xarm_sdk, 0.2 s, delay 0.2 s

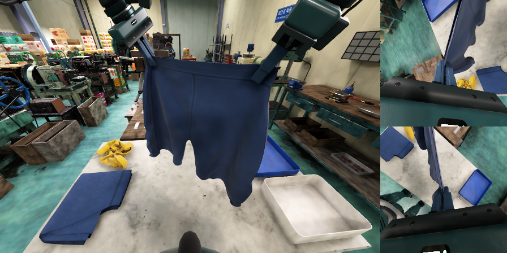R 398 -147 591, 44 22 -87, 79 -55 26, 3. L 589 123 596, 35 -37 -86, -71 50 -50, 3. Base. Head 0 34. Camera 118 0 649, 83 0 -56, 0 -100 0
right.set_servo_cartesian([398.0, -146.5, 591.4, 163.6, -24.3, 62.1])
right.set_gripper_position(25)
left.set_servo_cartesian([588.5, 122.9, 596.2, -149.9, -4.9, -127.8])
left.set_gripper_position(26)
base.move(0.0, 0.0, 0.0)
head.move(-0.1, 33.9)

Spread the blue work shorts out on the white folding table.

right.set_servo_cartesian([397.4, -148.4, 592.1, 163.7, -24.0, 61.9])
right.set_gripper_position(3)
left.set_servo_cartesian([590.8, 126.1, 595.2, -149.8, -4.5, -127.4])
left.set_gripper_position(1)
base.move(3.9, -12.8, -2.8)
head.move(0.0, 33.9)
